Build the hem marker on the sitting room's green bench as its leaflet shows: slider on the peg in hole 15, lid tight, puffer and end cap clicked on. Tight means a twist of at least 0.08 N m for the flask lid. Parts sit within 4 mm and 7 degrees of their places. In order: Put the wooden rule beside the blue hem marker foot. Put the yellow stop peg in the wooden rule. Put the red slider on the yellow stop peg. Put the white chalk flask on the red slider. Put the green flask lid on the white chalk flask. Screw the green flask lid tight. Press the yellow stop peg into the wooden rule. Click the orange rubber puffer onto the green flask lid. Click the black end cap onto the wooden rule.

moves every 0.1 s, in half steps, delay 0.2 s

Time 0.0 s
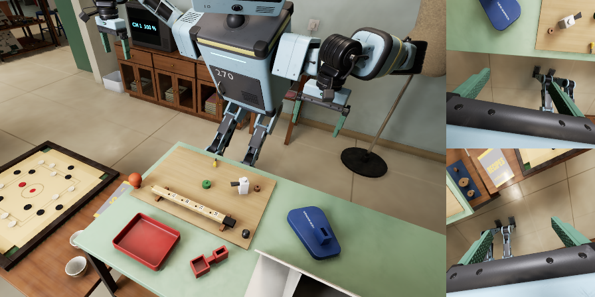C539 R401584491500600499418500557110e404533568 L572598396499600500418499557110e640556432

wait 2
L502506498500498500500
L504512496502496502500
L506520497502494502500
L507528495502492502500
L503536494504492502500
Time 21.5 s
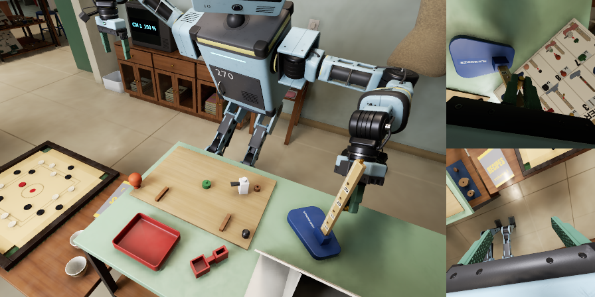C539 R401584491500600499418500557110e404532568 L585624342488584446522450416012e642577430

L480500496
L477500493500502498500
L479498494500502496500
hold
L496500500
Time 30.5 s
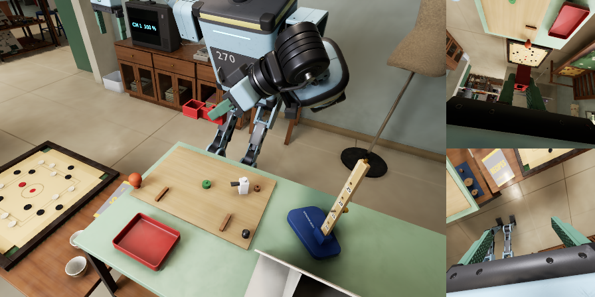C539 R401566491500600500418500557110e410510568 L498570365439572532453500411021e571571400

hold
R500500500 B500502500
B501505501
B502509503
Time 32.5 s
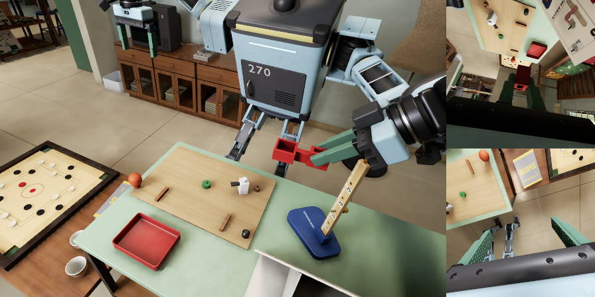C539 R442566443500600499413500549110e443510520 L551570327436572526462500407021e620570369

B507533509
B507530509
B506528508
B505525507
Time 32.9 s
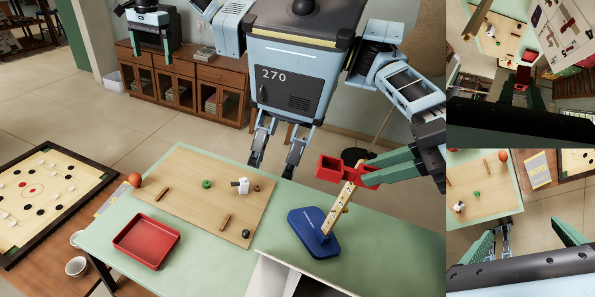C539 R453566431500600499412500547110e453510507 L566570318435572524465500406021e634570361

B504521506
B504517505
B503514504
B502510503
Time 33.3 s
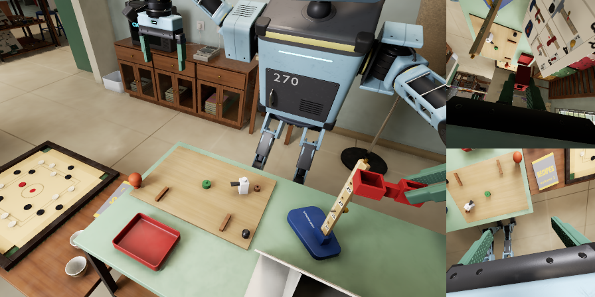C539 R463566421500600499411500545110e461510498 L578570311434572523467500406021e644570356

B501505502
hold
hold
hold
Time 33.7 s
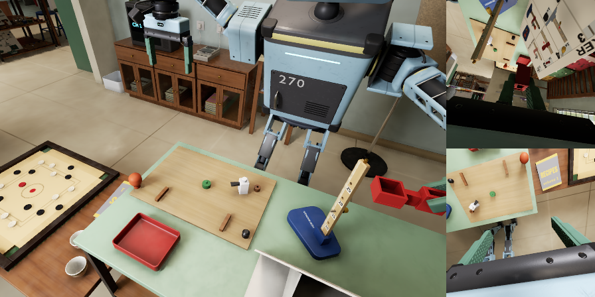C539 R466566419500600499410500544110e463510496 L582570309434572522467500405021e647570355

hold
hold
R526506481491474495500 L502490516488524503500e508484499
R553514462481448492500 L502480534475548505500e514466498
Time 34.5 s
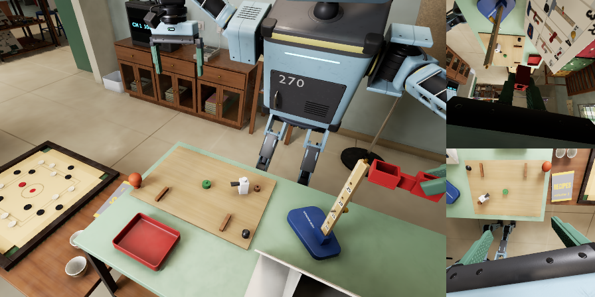C539 R478569410509599485400509504110e460513493 L581566319443574535433483428021e650563355

R553514462474448499500 L485502579509556493500e474470499
R546510465476454499500 L484508573513546489500e474462501
R546512465474456501500 L487518563515540488500e476458501
R553516462471452505500 L491532547513530487500e478474500
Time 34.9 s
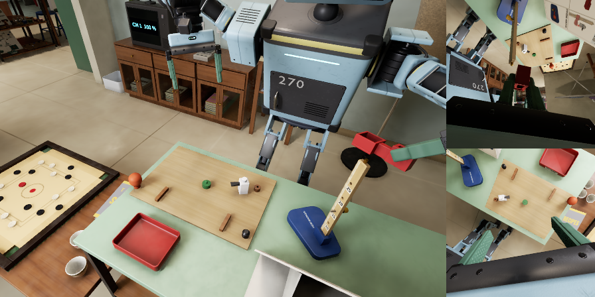C539 R489572402517595473406507467110e457517490 L579566333463575556410488457021e646555354

R557518458467446506500 L492540531511520489500e482492500
R562514453463446508500 L494522515505510494500
R561518455463448510500
R561512458460448514500
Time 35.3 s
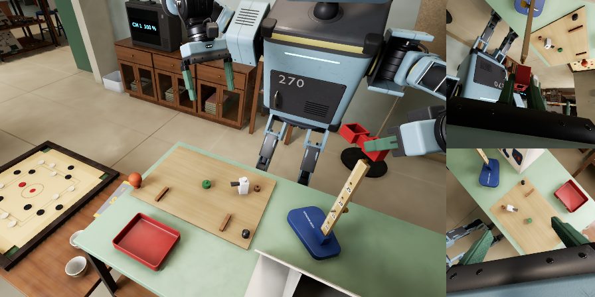C539 R500575393526588461425493434110e456520484 L577572342482571568403498476021e642552355

R561510458458450515500 L502500500500500500500
R561512457458452515500 L500500500
R561512457458452517500
R563512457455454521500
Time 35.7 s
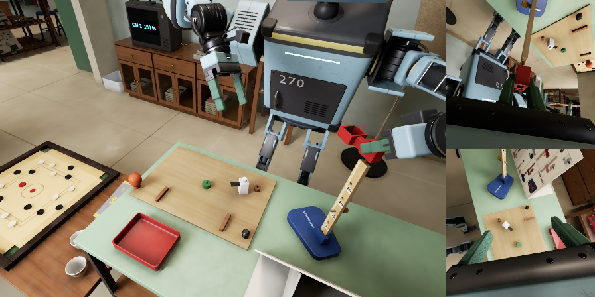C539 R516578383536576446461460417110e456523477 L577573343483571568403499476021e642552355

R557512462460462518500
R532508479477478509500
R509502495
hold
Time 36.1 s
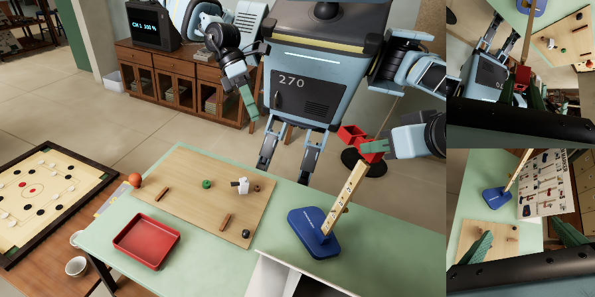C539 R527580375543566439489436424110e458523468 L577573342483571568403499476021e642552355

hold
hold
hold
hold
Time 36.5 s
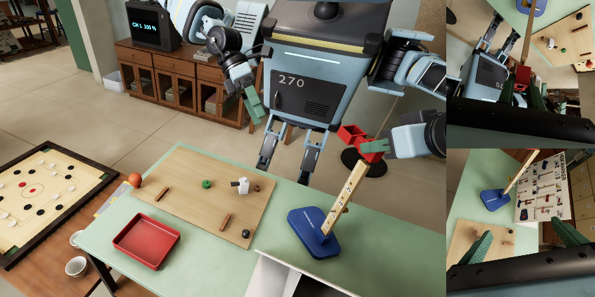C539 R527580376544566438489436424110e458523469 L577573342483571568403499476021e642552355

R498500498
hold
hold
L502508500
L502518502498500502500
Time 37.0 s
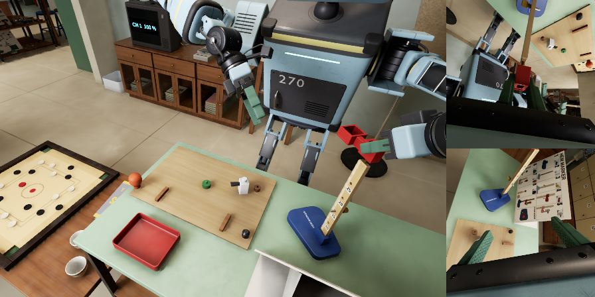C539 R527580375543566438489436424110e458523468 L577573342483571568403499476021e642552355

L500520502
L500514502
L498512502
L500512500
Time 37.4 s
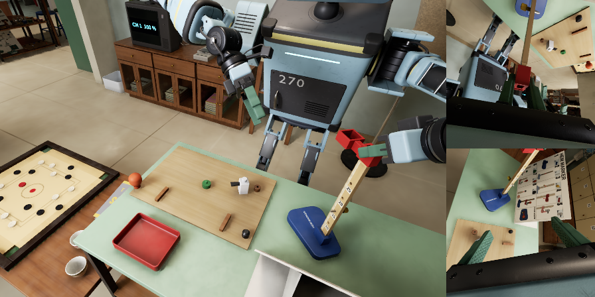C539 R527580375543566438489436424110e458523468 L577576343482572567403498476021e644554354

L500512500
L502512502
hold
L500502500
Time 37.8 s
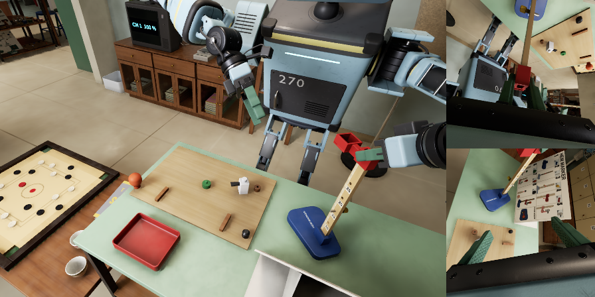C539 R527580375543566438489436424110e458523468 L577579343482572567403498476021e644555354

hold
hold
L500522500500502500500
L500546498
R500502500 L500570498
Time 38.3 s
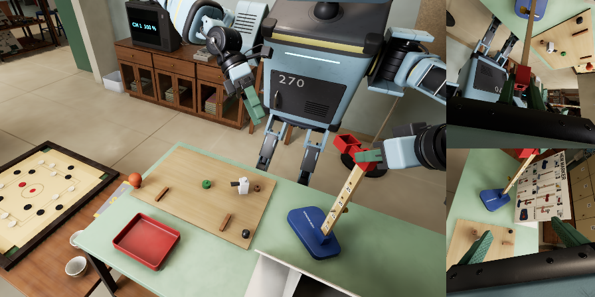C539 R527580375543566438489436424110e458523468 L577579343482572567403498476021e644556354

L498584498498500502500e510534499
L498594498e508538501
L500594498e502540502
L500592500e500540502
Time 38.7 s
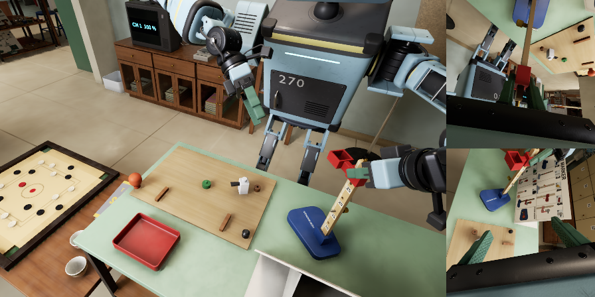C539 R527580375543566438489436424110e458524468 L577598343482572567403497477021e646564354

L500584500e498536502
L500560500
L500532498
L500516500
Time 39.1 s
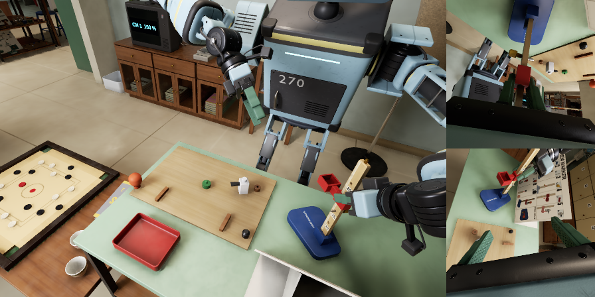C539 R527580375543566438489436424110e458523468 L577614343482572567403497477021e645571355

hold
hold
hold
L502504500500500498517
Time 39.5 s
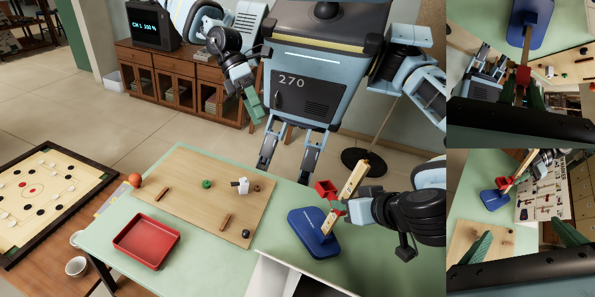C539 R527580375543566438489436424110e458523468 L577617343482572567403497477021e645572355

hold
L500500500500500500500
hold
L501490492
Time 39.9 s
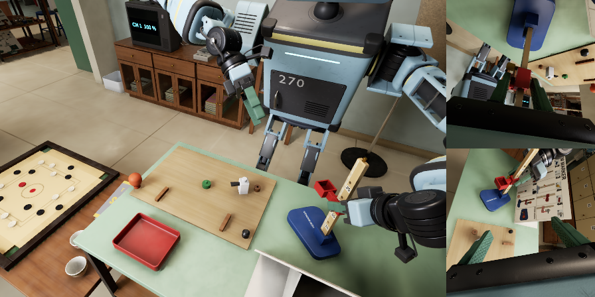C539 R527580375543566438489436424110e458524468 L577617343483572567403498477038e645572355

L506474479
L506462462498500502500
L501456452492502503500
L479452451479510504500
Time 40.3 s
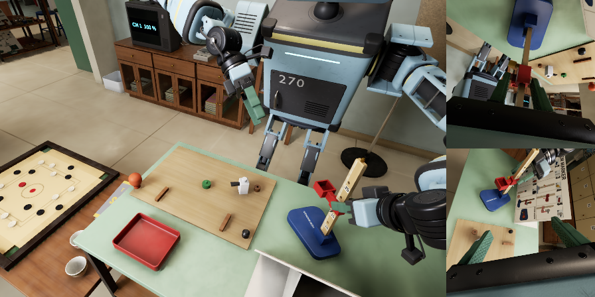C539 R527580375543566438489436424110e458523468 L578613338482573566403497477038e643570355

L444450460465520508500
L419452489461532510500
L415458527469546509500e430456510
L429466559481556504500e436466513
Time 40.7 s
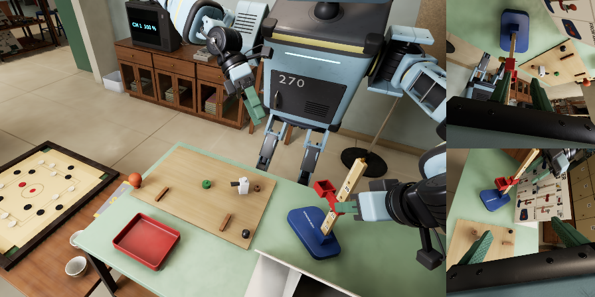C539 R527580375543566438489436424110e458523468 L565601331488586550401487498038e631561355

L451474583492564499500e446476512
L475486598503566494500e458476511
L496490604513564489500e464466514
Re500498500 L509496581513550489500e475470511
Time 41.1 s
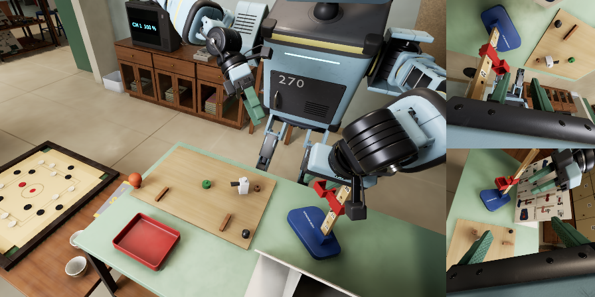C539 R527580375543566438489436424110e458524468 L556597347509588547408489538038e619555357

L508502539509524493500e487488505
hold
hold
hold
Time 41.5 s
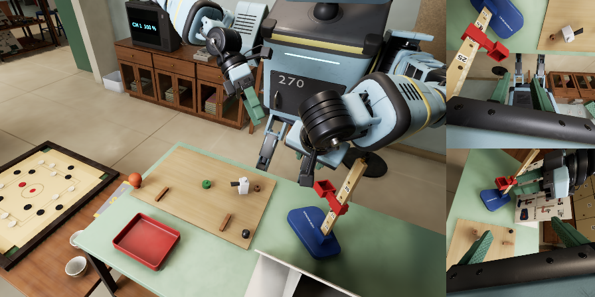C539 R527581375543566438489436424110e457525469 L557597357524584549419490558038e616551359

hold
hold
L498502500
R500500500
hold
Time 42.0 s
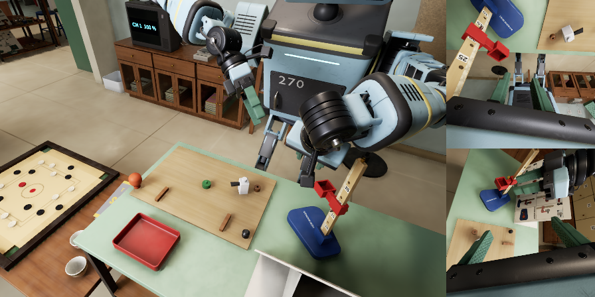C539 R527580375543566438489436424110e458524469 L557596357524584549419490557038e615551359

hold
B500497500
B500491500
L498500502 B499483500
R496500502500500500500 B499476500
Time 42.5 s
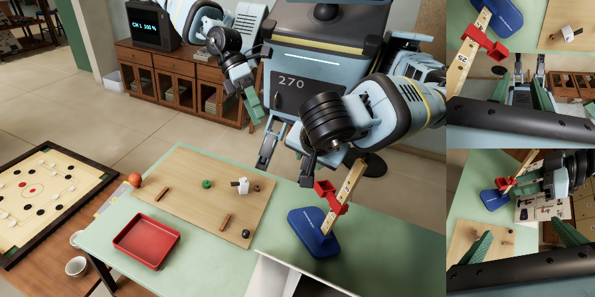C539 R526580376543566438489436424110e456524469 L557596358524584549419490557038e614551359

R496500504 B499473500
B499475500
B499481500
B500489500
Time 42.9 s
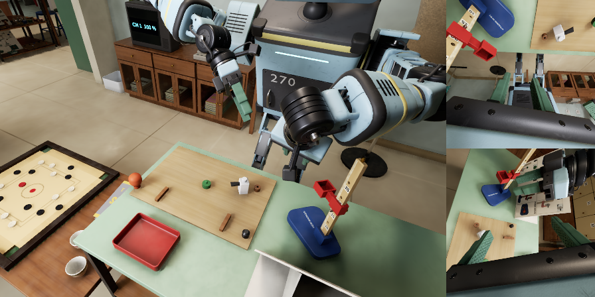C539 R517580381543566438489436424110e447524474 L547596363524584549419490557038e605551364

hold
hold
hold
hold
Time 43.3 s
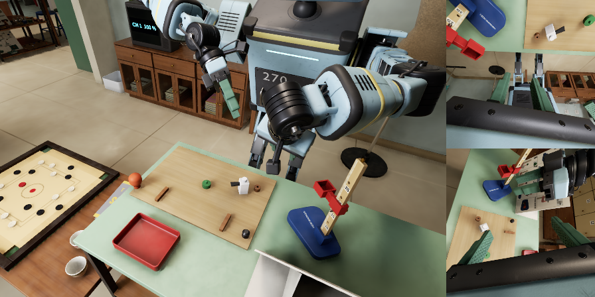C539 R513580382543566438489436424110e444524476 L544596364524584549419490557038e602551366

L498500502
hold
hold
hold
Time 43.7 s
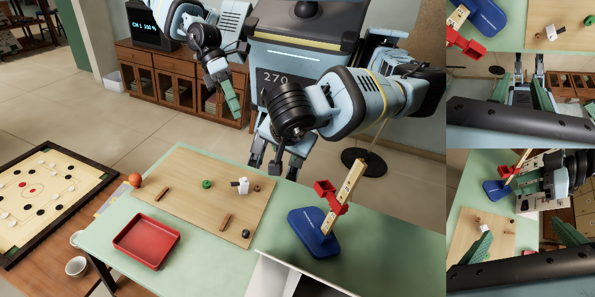C539 R513580382543566438489436424110e444524476 L544596365524584549419490557038e602551366

hold
Le500514498
Le500522498
R498500502 L500502500500502500518e500522498
R473504525 L490512503487514513500e511510495
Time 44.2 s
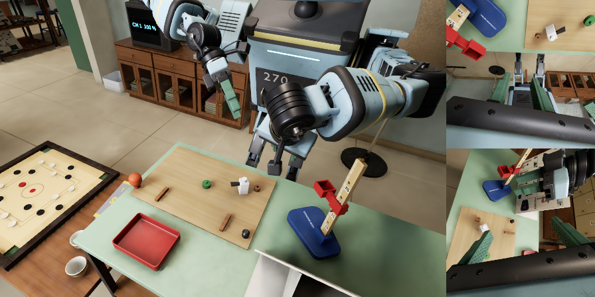C539 R513580382543566438489436424110e444524476 L544597365524584549419490557038e602554365

R437510555 L477532508471532529500
R417506575 L467532510462544538500
R417508577 L464534512461546540500
R419510574 L467532508461546540500
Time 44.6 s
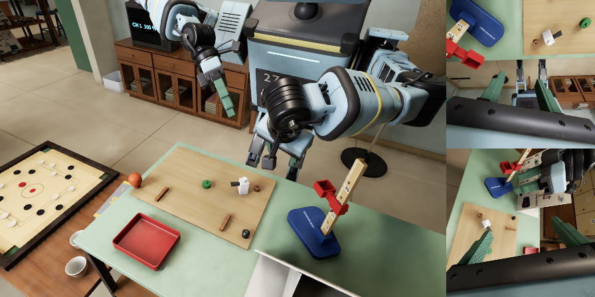C539 R505581390543566438489436424110e437532491 L541601365518593533430489571056e606555364

R422512572 L467532506464546538500
R421512574 L465532508464548538500
R422512572 L463534510464548538500e533514494
R446508548 L462532512466548538500e533516496
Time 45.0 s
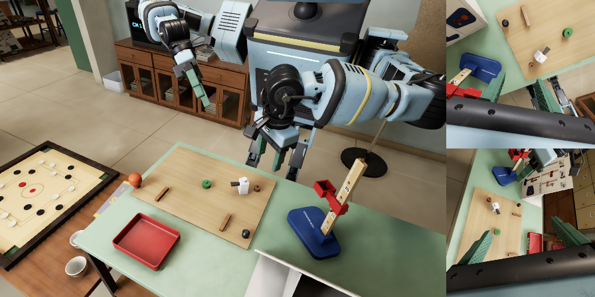C539 R485583408543565438489436424110e434548515 L532609367492600498467499594056e613557362

R478504520 L464530512468550539500
L470528513468552537500
L470526515468554535500
L470520519470554533500
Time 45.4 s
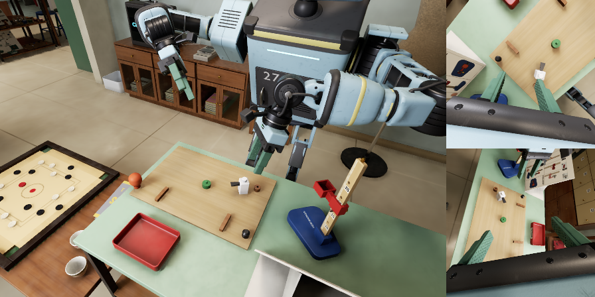C539 R478585415544565438489436424110e435554523 L525614370465592484497517599056e620562361

L472516521472556533500
L474514519472558531500e536526500
L478514518473560527500
L482514518473562523500
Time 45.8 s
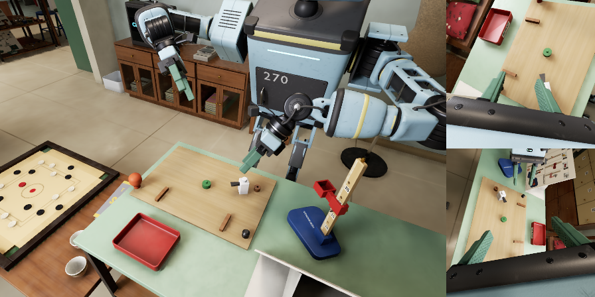C539 R478585415543566438489436424110e435554523 L518618374437576485530541586056e628570361

L486514519476562519500
L490512515480554514500
L495506509483542508500e488454497
L497506510485536504500
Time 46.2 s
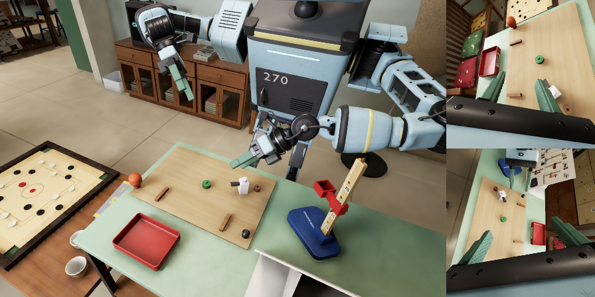C539 R478584415543566438489436424110e435554523 L515621378423564505555562556056e631568361

L499506510486534502500
L499504506486532502500e478460502
L500504504488530501500e490494501
L502506504488528499500
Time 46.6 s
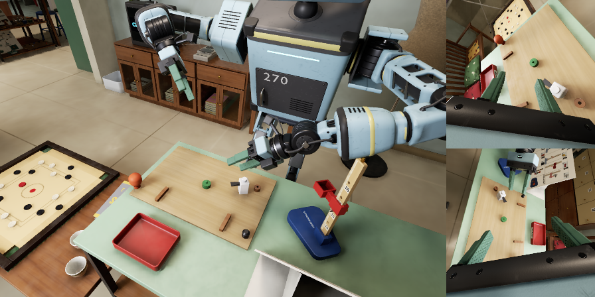C539 R478584415543566438489436424110e435555523 L514623380424562518565569533056e626558361

L503506506488530499500
L505506509484536496500
L507504509477548491500
L511506509469558489500
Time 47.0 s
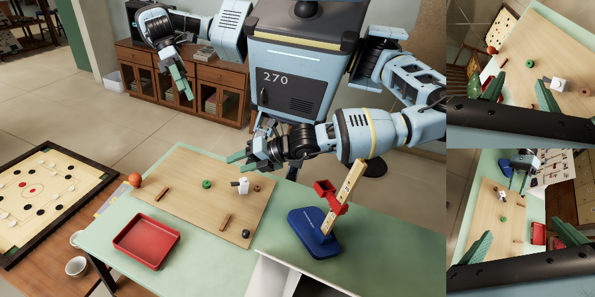C539 R478585414543566438489436424110e435554523 L514624381430565529570571511056e626565361

L513506508465562486500
L515506506462560484500
L516506504460558483500e447464506
L516514502460556481500e445460508
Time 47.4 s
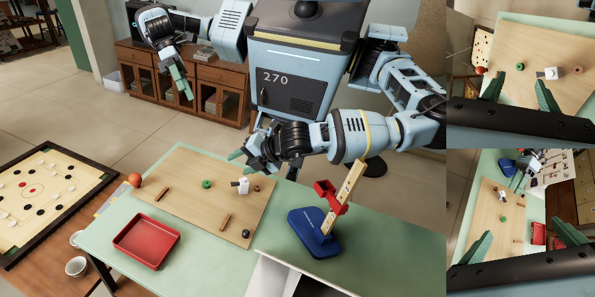C539 R478585414543566438489436424110e435554523 L517625383451579538571561465056e618566361

L516518502460556481500e444466512
L516526502460556479500e444472514
L514528504460556481500e442474518
L513540506462556480500e439484519
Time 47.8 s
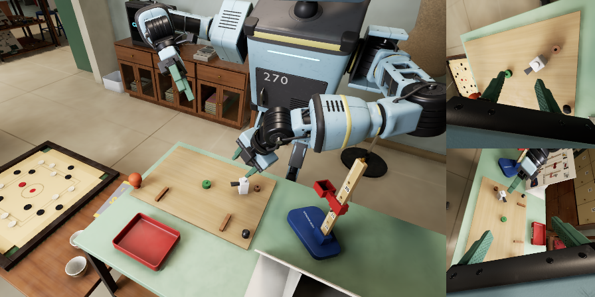C539 R478584414543566438489436424110e435554523 L521629384480595524549531419056e607558364

L508536505462556482500e437482525
L507536507468546484500
L502514504483524492500
hold
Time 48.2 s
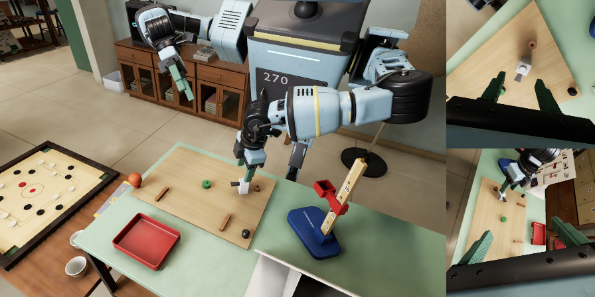C539 R478584415543566438489436424110e435554523 L523636385498600504518504402056e594555368

hold
hold
R500500500
hold
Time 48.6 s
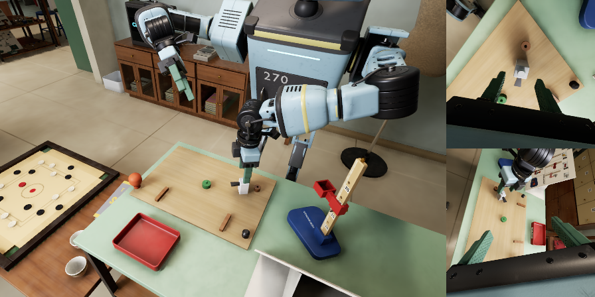C539 R478585414543566438489436424110e435554523 L523637386501600500512500401056e593555369

L500498498
hold
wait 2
L502524500
L502544500
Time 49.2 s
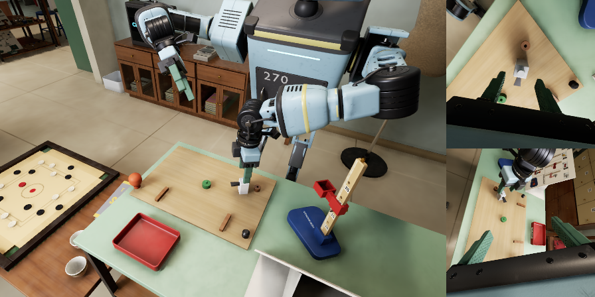C539 R478585414543566438489436424110e435554523 L523637385501600500512500401056e593555369

L502548500
L500540498
L500534500
L500526502e494510501
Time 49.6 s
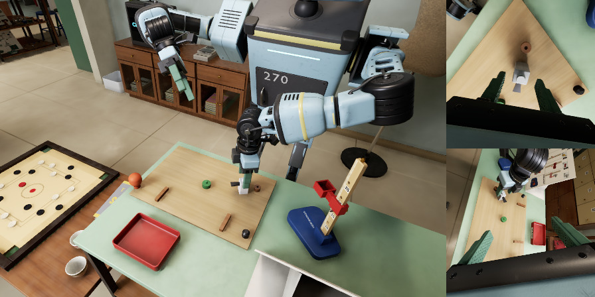C539 R478585414543566438489436424110e435554523 L524645385501600500512500401056e592561369

L500514500
L500506500
hold
L500500500
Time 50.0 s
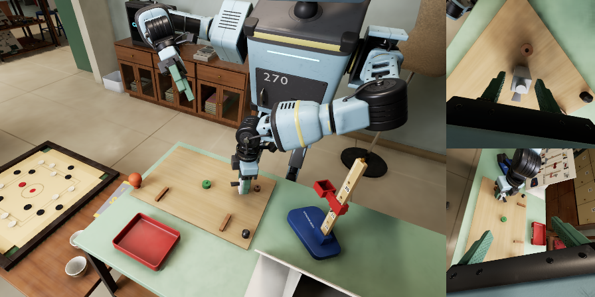C539 R478585414543566438489436424110e435555523 L524650385501600500512500401056e592562369

L500500500500500500460
L500500500500500500460
L500500500500500500460
L500500500500500500465
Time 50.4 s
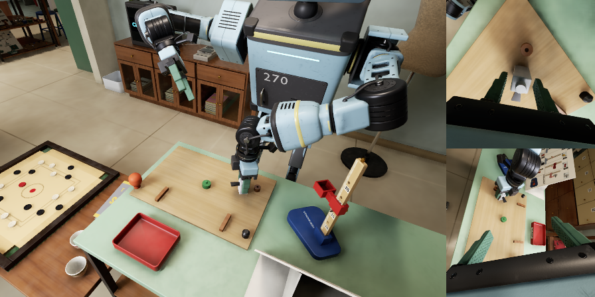C539 R478585414543566438489436424110e435555523 L524650385501600500512500401035e592562369

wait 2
L500496500
L500482500
L500464500
L500454500
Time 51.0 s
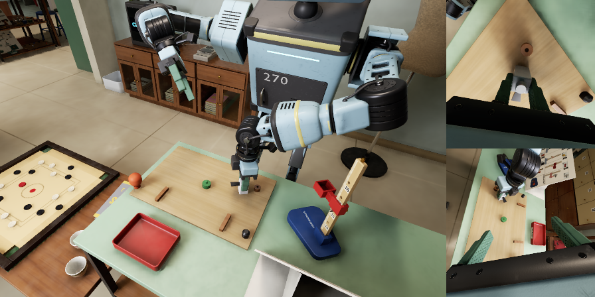C539 R478585414543566438489436424110e435555523 L524649385501600500512500401029e592561369

L500456500
L500474500
L500492500
hold
